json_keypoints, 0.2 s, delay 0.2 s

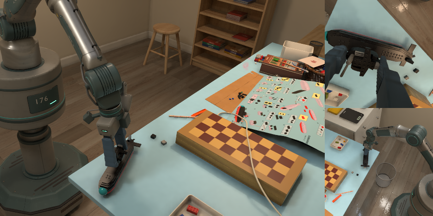R 701 -69 87, 10 17 -98, -40 91 12, 64. Camera 1179 -550 697, -48 68 -56, 78 62 9
{"arm": {"points": [689.1, -90.0, 204.2, 717.6, -107.4, 81.4, 683.8, -30.7, 91.7]}}

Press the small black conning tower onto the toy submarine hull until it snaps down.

{"arm": {"points": [684.7, -92.3, 181.3, 712.5, -108.6, 58.6, 679.6, -34.0, 68.7]}}
